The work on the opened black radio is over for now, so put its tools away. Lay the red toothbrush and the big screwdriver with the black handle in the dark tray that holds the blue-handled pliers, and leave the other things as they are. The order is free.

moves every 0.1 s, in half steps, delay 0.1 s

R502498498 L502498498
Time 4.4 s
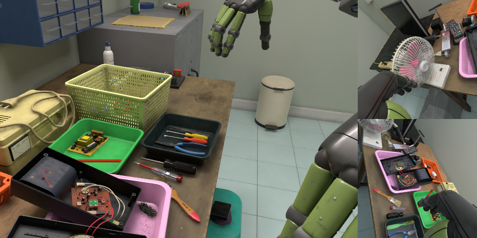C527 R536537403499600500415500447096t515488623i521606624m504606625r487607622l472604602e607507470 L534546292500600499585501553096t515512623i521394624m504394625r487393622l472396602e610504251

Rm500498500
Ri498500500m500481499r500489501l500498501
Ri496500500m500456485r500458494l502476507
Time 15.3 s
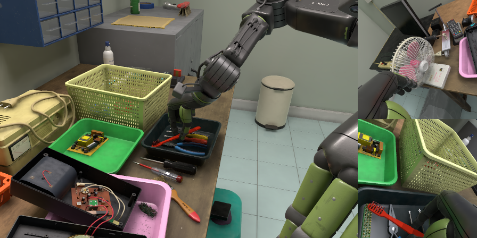C527 R503600419496600496436500577001t515534624i516556626m506545563r490543556l478542551e565524459 L534546292500600499585500553096t515512623i521394624m504394625r487393622l472396602e610504251

Rt500503499i500497499
Rt500499500i500501500
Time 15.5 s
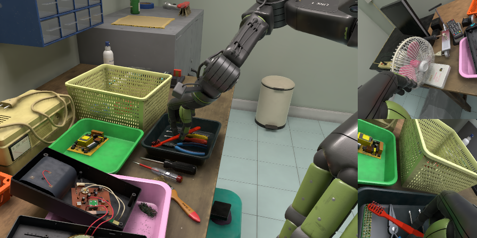C527 R503600419496600496436500577002t515534624i516556626m506545563r490543556l478542551e565524459 L534546292500600499585500553096t515512623i521394624m504394625r487393622l472396602e610504251

Rt500497500i500503500
Rt500495500i500505500
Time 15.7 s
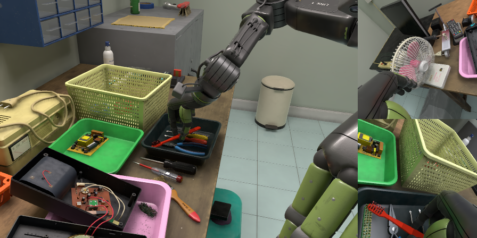C527 R503600419496600496436500577004t515532624i516558626m506545563r490543556l478542551e565524459 L534546292500600499585500553096t515512623i521394624m504394625r487393622l472396602e610504251

Rt500494500i499508500m500498503r500500503l500499504
Rt500498500i499506500m500498505r500499504l500499503
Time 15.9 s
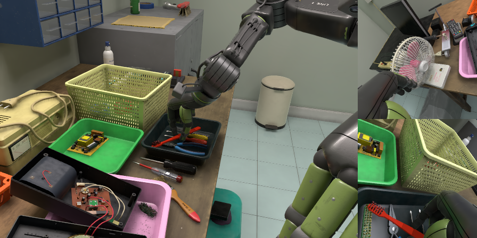C527 R503600419496600496436500577008t515530624i516560626m506545563r490543556l478542551e565524459 L534546292500600499585500553096t515512623i521394624m504394625r487393622l472396602e610504251

Rt500501500m500499507r500498507l501498505
Rl500500503
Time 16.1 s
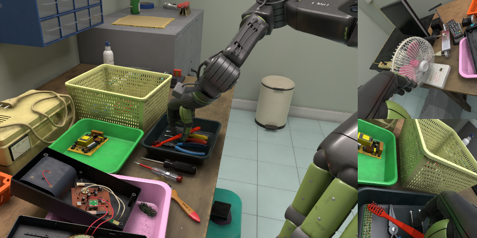C527 R503600419496600496436500577010t515528624i515565626m506543567r490542559l478541554e565524459 L534546292500600499585500553096t515512623i521394624m504394625r487393622l472396602e610504251

Ri500499500r500501503l500500503
Rm500500502r500500502l500500502
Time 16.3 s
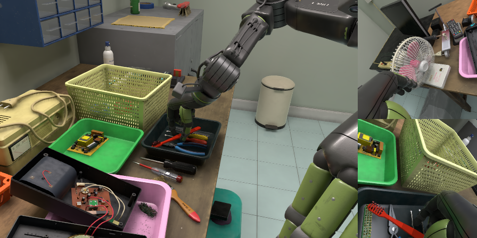C527 R503600419496600496436500577010t515529624i515565626m506543570r490541563l478540556e565524459 L534546292500600499585500553096t515512623i521394624m504394625r487393622l472396602e610504251

Rm500500502r500500502
Rm500500502l501500501
R502492500t500495500i500505500m500500502r500499501l501500501
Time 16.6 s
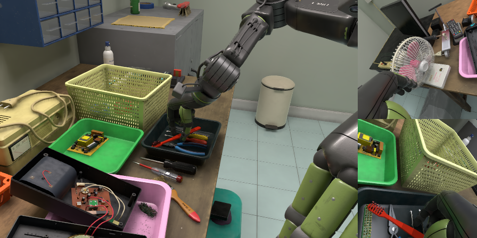C527 R503600419496600496436500577009t515529624i515564626m507543572r490541565l478540558e565524459 L534546292500600499585500553096t515512623i521394624m504394625r487393622l472396602e610504251

R500468500500496500500t500483500i500517500m500501502r500499501
R500440494502492500500t500472500i500528500l500499501
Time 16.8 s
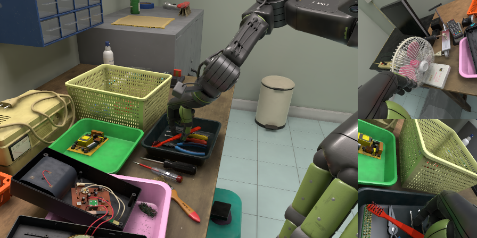C527 R503599419496600496436500577014t515526625i515567626m507543573r490541566l479540558e565524459 L534546292500600499585500553096t515512623i521394624m504394625r487393622l472396602e610504251

R501430480506482498500t500472500i500527500
R503436462510472498500
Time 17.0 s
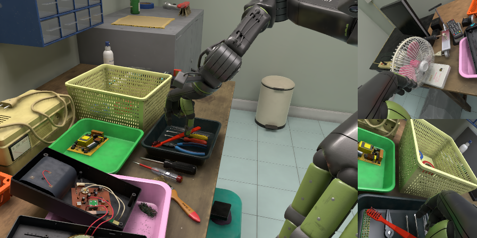C527 R503592419496600497433499574043t515508625i515588626m507544574r490540566l479539559e566520459 L534546292500600499585500553096t515512623i521394624m504394625r487393622l472396602e610504251

R502458442512468498500i500506499
R504478426512466496500
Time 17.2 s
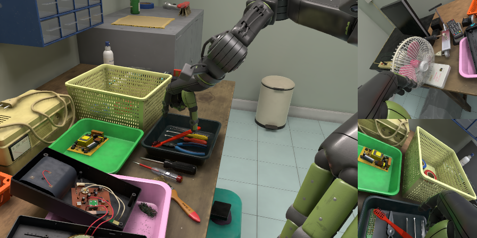C527 R503585414497600501425497566060t515496625i515598626m507544574r490540566l478539559e566520459 L534545292500600499585500553096t515512623i521394624m504394625r487393622l472396602e610504251

R504492420512466496500
R504498418512468498500e465600461
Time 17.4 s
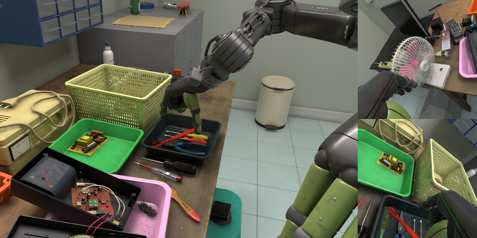C527 R503584406498600505417496556061t515495625i515598626m507544574r490540566l478539559e563529457 L534546292500600499585500553096t515512623i521394624m504394625r487393622l472396602e610504251

R506502418512468498500
R506506422512468498500
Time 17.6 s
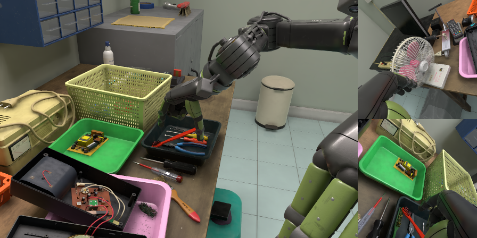C527 R503584398498600510411494546061t515495625i515598625m507544574r490540566l478539559e559540453 L534546292500600499585500553096t515512623i521394624m504394625r487393622l472396602e610504251

R506522442510474498500
R505532466506484500500
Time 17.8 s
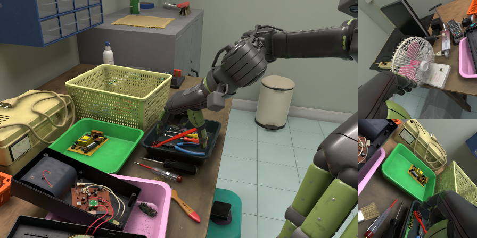C527 R504586390498599514406494535061t515495625i515598625m507544574r490540566l478539559e556548447 L534546292500600499585500553096t515512623i521394624m504394625r487393622l472396602e610504251

R504524486502492500500
hold
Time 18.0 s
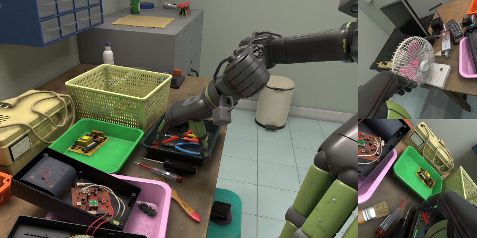C527 R504590388498599516405493530061t515495625i515598625m507544574r490540566l478539559e555552445 L534546292500600499585500553096t515512623i521394624m504394625r487393622l472396602e610504251

hold
hold
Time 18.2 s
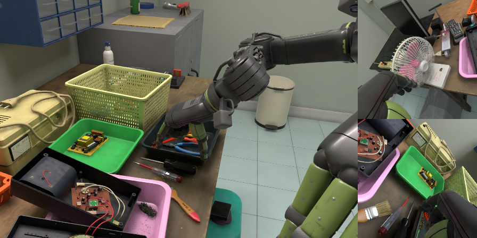C527 R504590388498599516405493530061t515495625i515598625m507544574r490540566l478539559e555552445 L534546292500600499585500553096t515512623i521394624m504394625r487393622l472396602e610504251

R502512500508500498500
R502530500516502496500
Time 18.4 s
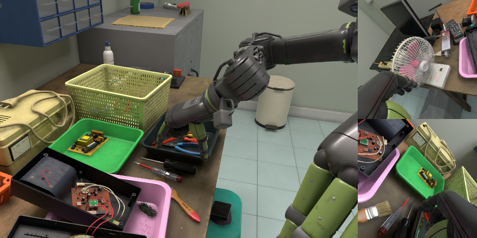C527 R504590388498599516405493530061t515495625i515598625m507544574r490540566l478539559e555552445 L534546292500600499585500553096t515512623i521394624m504394625r487393622l472396602e610504251

R502540498516502496500
R502540500512500498500
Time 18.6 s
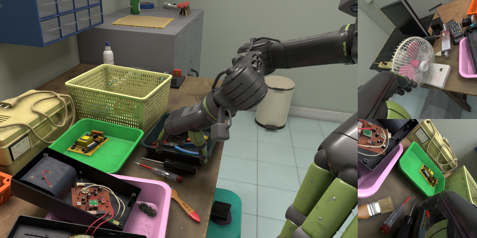C527 R504594388500597522405493530061t515495625i515598625m507544574r490540566l478539559e554555442 L534546292500600499585500553096t515512623i521394624m504394625r487393622l472396602e610504251

R504534500508500498500
R504524500
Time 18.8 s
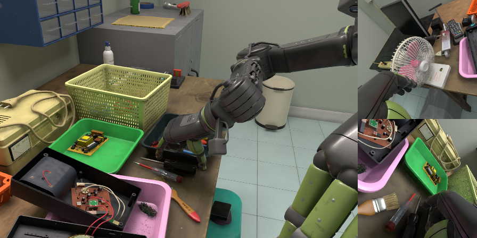C527 R504599388501596526405493530061t515495625i515598625m507544574r490540566l478539559e553557440 L534546292500600499585500553096t515512623i521394624m504394625r487393622l472396602e610504251

hold
R502502500
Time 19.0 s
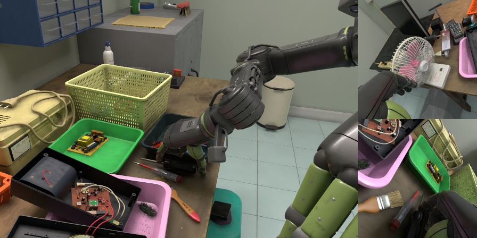C527 R504601388502596527405493530061t515495625i515599625m507544574r490540566l478539559e554559440 L534546292500600499585500553096t515512623i521394624m504394625r487393622l472396602e610504251

hold
hold
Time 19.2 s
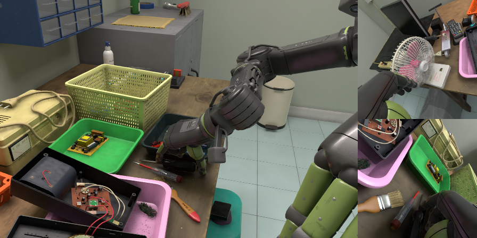C527 R504601388501596527405493530061t515495625i515599625m507544574r490540566l478539559e554559440 L534546292500600499585500553096t515512623i521394624m504394625r487393622l472396602e610504251

Rt500505500i500493500
R504498500t500511500i500487500
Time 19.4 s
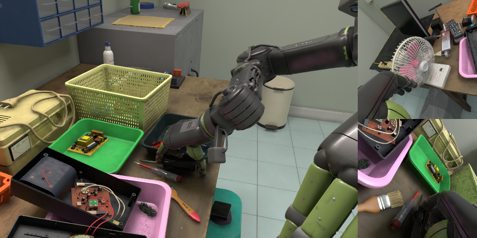C527 R504601388501596527405493530061t515495625i515599625m507544574r490540566l478539559e554559440 L534546292500600499585500553096t515512623i521394624m504394625r487393622l472396602e610504251

Rt500510499
Rt500501500i501497501
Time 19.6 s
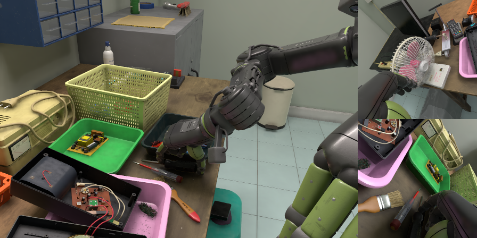C527 R504601388501596527405493530053t515500625i515593625m507544574r490540566l478539559e554559440 L534546292500600499585500553096t515512623i521394624m504394625r487393622l472396602e610504251

Rt500506502i501493502m500500498r500500498l501500498
Rt500512502i501486502m500500497r500500497
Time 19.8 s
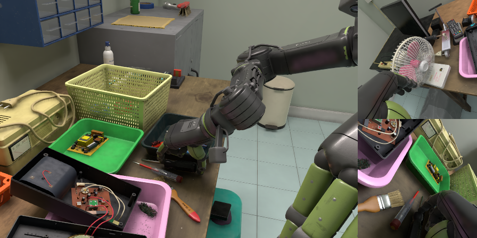C527 R504601388501596527405493530052t515501624i515592625m507544574r490540566l478539559e554559440 L534546292500600499585500553096t515512623i521394624m504394625r487393622l472396602e610504251

Rt500513501i501485501m500500497r500500497l501501497
Rt500513500m500500497r500500497
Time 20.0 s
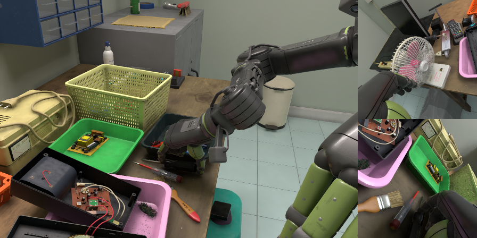C527 R504601388501596527405493530050t515502625i515591626m507544572r490540564l479539557e554559440 L534546292500600499585500553096t515512623i521394624m504394625r487393622l472396602e610504251

Rm500500497r500500497l501500498
Ri501486500m500500497r500500497l500500498
Rt501513500i501485500m500500497r500500497l500500498
R502500500t501514500m500500497r500501497l500500498
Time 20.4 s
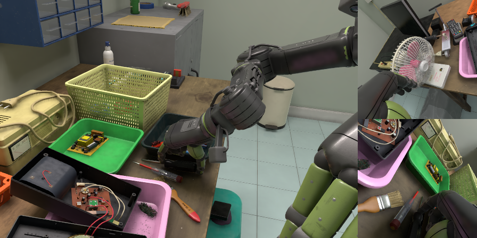C527 R504601388501596527405493530050t515502625i515591626m507544568r490540560l479540554e554559440 L534546292500600499585500553096t515512623i521394624m504394625r487393622l472396602e610504251

R504494500
R506484500m500500497r500501498l500501498
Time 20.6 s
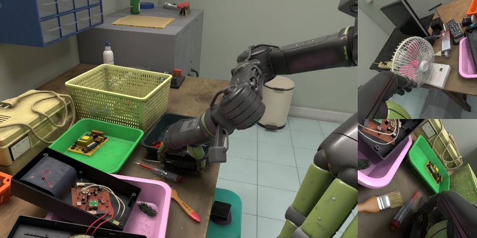C527 R504601388501596527405493530050t515502625i515590626m507544566r490540559l479540553e554559440 L534546292500600499585500553096t515512623i521394624m504394625r487393622l472396602e610504251

R506468498
R504456498
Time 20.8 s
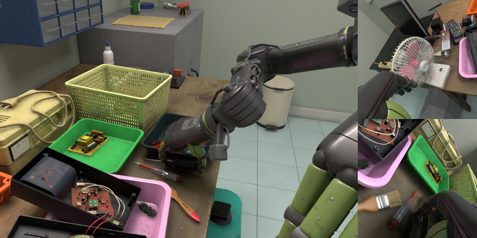C527 R505599388502596527405493530050t516502625i515590626m507544565r490541558l479540552e554558440 L534546293500600499585500553096t515512623i521394624m504394625r487393622l472396602e610504251

R504450498t500515500m500501499r500501499l500501499
R504452500
